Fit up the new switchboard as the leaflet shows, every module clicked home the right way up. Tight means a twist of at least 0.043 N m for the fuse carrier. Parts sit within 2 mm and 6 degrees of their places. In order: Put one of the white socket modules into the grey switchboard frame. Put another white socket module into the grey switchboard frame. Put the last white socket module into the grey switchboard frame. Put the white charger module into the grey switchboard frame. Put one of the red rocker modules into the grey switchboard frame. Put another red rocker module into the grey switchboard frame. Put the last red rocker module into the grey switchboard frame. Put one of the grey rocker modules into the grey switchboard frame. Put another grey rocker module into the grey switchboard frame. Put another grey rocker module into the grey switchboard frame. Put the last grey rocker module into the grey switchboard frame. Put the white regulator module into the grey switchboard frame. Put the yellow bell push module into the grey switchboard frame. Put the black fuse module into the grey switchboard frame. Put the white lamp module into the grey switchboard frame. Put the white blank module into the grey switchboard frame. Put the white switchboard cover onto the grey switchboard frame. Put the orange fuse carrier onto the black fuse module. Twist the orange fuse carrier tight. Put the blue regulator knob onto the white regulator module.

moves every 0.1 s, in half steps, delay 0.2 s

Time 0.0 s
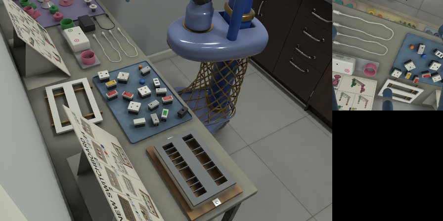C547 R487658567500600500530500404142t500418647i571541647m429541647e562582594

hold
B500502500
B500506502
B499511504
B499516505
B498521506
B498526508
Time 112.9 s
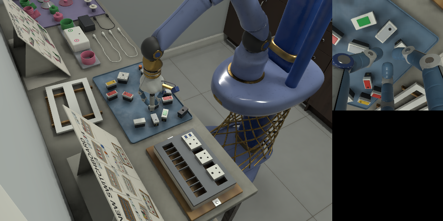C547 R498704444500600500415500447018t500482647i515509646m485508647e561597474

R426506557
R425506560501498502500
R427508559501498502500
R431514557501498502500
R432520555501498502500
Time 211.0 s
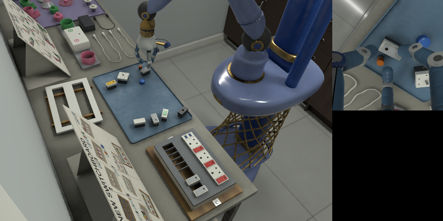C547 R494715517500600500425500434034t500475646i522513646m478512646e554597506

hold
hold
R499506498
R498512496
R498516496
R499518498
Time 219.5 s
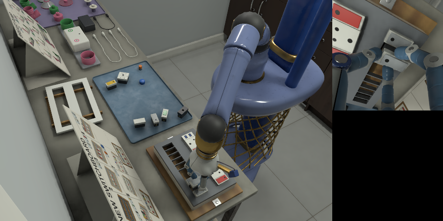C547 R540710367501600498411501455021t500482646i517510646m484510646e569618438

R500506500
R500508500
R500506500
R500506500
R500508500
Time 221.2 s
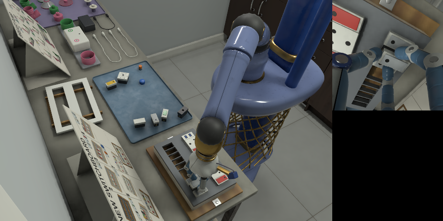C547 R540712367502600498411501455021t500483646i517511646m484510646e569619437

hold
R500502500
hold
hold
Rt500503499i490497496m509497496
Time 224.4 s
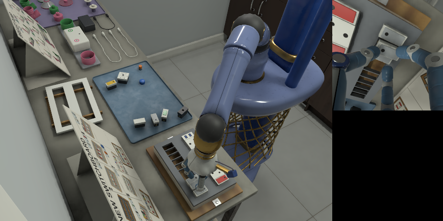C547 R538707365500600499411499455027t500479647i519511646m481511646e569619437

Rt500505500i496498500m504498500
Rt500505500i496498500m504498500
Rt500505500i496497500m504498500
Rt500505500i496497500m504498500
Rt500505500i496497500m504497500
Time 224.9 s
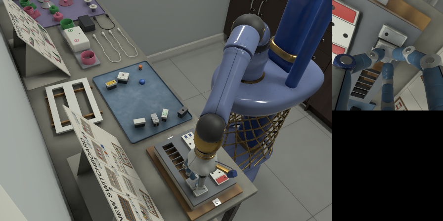C547 R538707365500600499411499455014t500487647i513508646m486508646e569619437

Rt500505500i496498500m504497500
Rt500505500i496498500m504497500
Rt500504500i496498500m504498500
Ri495497500m505497500
Rt500502499i497498499m504498499
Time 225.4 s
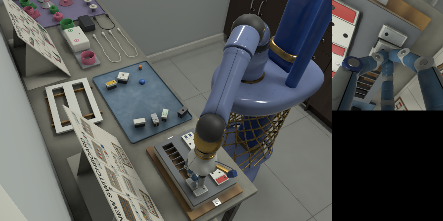C547 R538707365500600499411499455001t500494647i508505647m491505647e569619437

Rt500506497i494496496m506496496
Rt500509495i490493493m510494493
Rt500510495i489493493m511493493
hold
R500502500
R500506500
R500506500
R500506500
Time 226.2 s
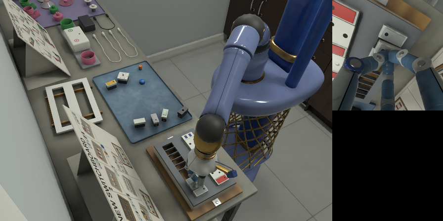C547 R538708365500600499411499455000t500495647i506505647m493504647e569619437

R501506502
R502506504
R502506504
R502508504
R501508502
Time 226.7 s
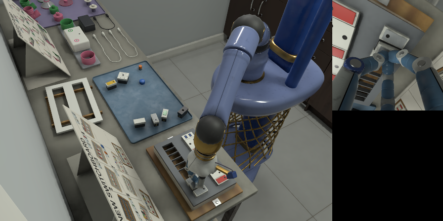C547 R538709366500600499411499455000t500495647i506505647m493504647e569619437

R500510500
R500510500
R501510502
R501510502
R501512502
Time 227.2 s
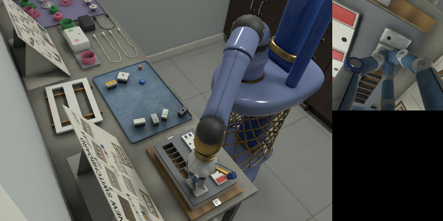C547 R538711366500600499411499455000t500495647i506505647m494504647e569619437

R498514501
R498514501
R498516501
R498518501
R500516500
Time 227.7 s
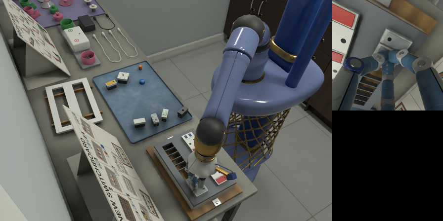C547 R539712366500600499411499455000t500495647i506505647m494504647e569620437

R500516500
hold
R498500501
hold
hold
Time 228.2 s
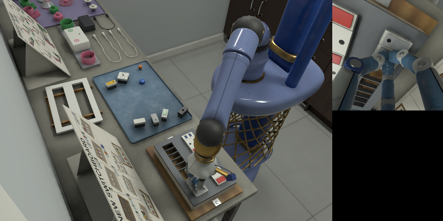C547 R538713366500600499411499455000t500495647i506505647m494505647e569620436

hold
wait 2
R498488505500498500500
R495474513500494500500
R486470528500484500500t500505497i493495496m507495496
R477476544502476499500t500501498i497497498m503498498
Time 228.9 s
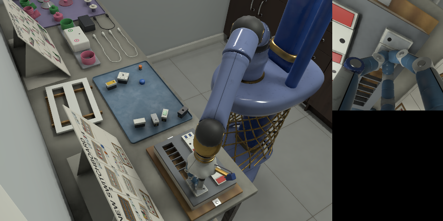C547 R538712366500600499411500454000t500495647i506505647m494505647e569619437

R471480555502470499500t500492500i506502500m495502500
R472484562500466500500t500497500i501500500m499500500
R472488564500466500500t500493500i505503500m495503500
R472490562502466499500t500498500i502501500m498501500
R472492562502466499500t500493500i507504500m493504500
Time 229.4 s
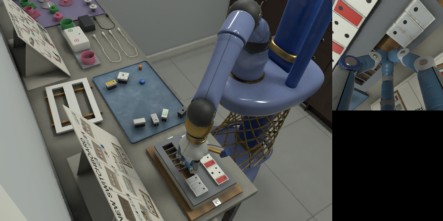C547 R532706379500600499425499434004t500490647i509505647m491505647e566610446

R472494562502466499500t500498500i502501500m498501500
R472498564502466499500t500494500i506503500m494503500
R470500563500466500500t500498500i502501500m498501500
R469500565500466500500t500493500i506504500m494504500
R471500564502466499500t500489500i510506500m490506500
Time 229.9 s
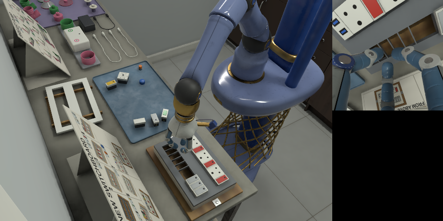C547 R525704397500600499451500413015t500484647i514508647m486508647e563603458

R470500563503466501500t500485500i514508500m486508500
R472502562503466501500i511506500m489506500
R472506562500466500500
R472510562500466500500
R470510563502466499500
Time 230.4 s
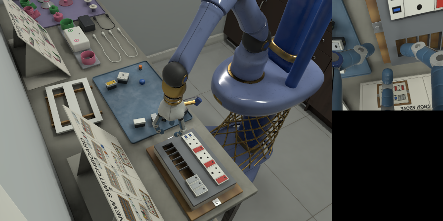C547 R517705415500600500482500402046t500468647i527515647m473515647e560599469

R469510565502466499500
R471516566500466500500
R472522562500468500500
R476528551501472502500
R482532536501480502500
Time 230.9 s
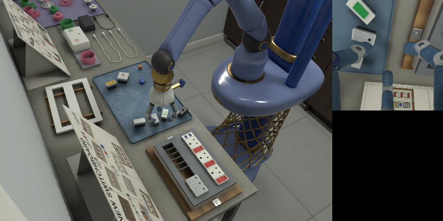C547 R509708433500600499515499401051t500467647i529517647m471517647e556598479

R493530520502488499500
R497524508
hold
R502504499
hold
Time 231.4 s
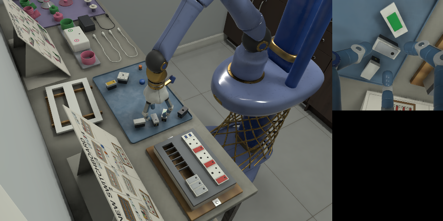C547 R505716441500600500532500405051t500467647i529517647m471517647e551601482

hold
R497504499498500501500
R496508500
R496514500
R496516500
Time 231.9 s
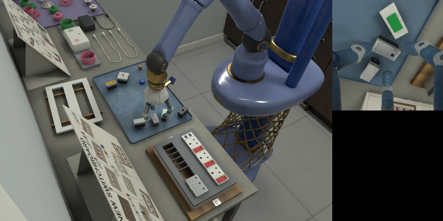C547 R505717441500600500532500405051t500467647i529517647m471517647e551601482

R498518501
R501518502
R501512502
R501508502
hold
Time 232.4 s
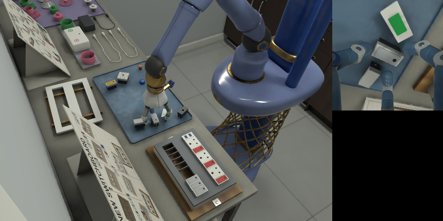C547 R504722441500600499532499405051t500467647i529517647m471517647e548603481

hold
hold
R500502500
Rt500504500i498499500m502499500
R499502498t500506500i496498500m504498500
hold
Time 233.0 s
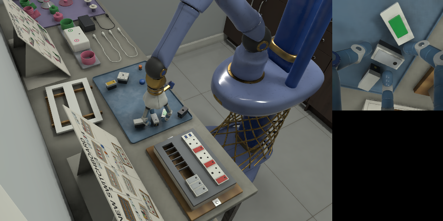C547 R504723441500600499532500405051t500467647i529517647m471517647e548604481

Rt500506500i496498500m504498500
Rt500506500i496498500m504498500
Rt500506500i496497500m504498500
Rt500506500i496497500m504498500
Rt500506500i496497500m504497500
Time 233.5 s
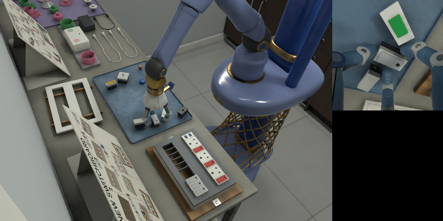C547 R504723441500600499532500405039t500475647i525514647m475514647e548604481

Rt500506500i496498500m504497500
Rt500506500i495498500m504497500
Rt500506500i495498500m504498500
Rt500506500i495497500m504498500
Rt500502499i498499499m502499499
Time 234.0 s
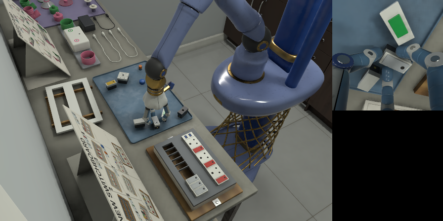C547 R504723441500600499532500405024t500484647i519511647m481511647e548604481

Rt500504497i494496497m506497497
Rt500507495i490494494m510494494
R500496500t500508496
R501486502t500507497i490495495m509495496
R501472502
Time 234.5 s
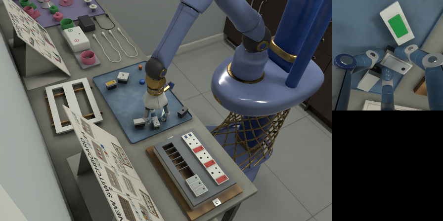C547 R504723441500600499532500405019t500487646i517510647m483510646e548604481

R500454500
R500442496500496500500
R506446482500486500500
R512456471500474500500
R513468464502468499500
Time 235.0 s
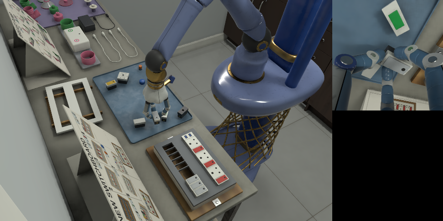C547 R504714441500600499533499406018t500487646i517510646m483509646e552600483

R512480462502466499500
R514488461500466500500
R513490464500466500500
R515490463499466498500
R514492461499468498500
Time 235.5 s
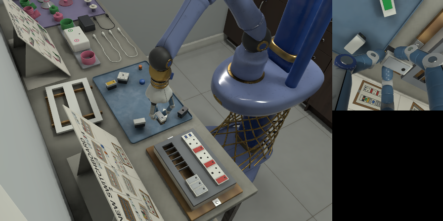C547 R507706432500600500559500419018t500487646i517510646m483509646e554599482

R514492461498466501500
R515494463498466501500
R515496463500468500500t500506497m510496495
R515498463500466500500
R513496464500466500500
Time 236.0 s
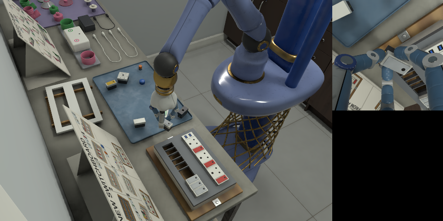C547 R511703421500600499582500442018t500487646i517510646m483509646e553601479

R511498465500466500500
R512500462498466501500
R514498461498468501500
R515498463500466500500
R515502463500466500500
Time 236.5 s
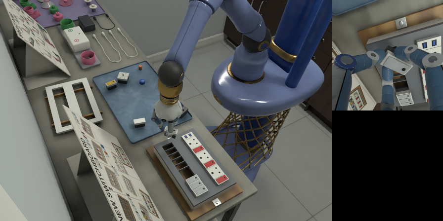C547 R515703411500600500596500472018t500487646i517509646m483509646e551604474

R513502464500468500500
R513500464498466501500i489496495m509496496
R515502463498466501500
R515502463501466502500
R513504464500466500500
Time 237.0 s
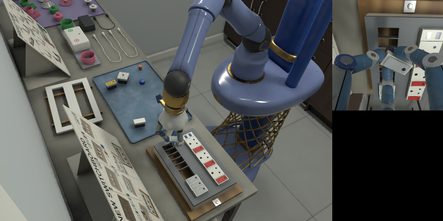C547 R519703401500600500600500505018t500488646i517510646m483509646e549608469

R513506464498468501500
R513510464498468501500
R515512463500466500500
R513514469500472500500
R510516476498480501500
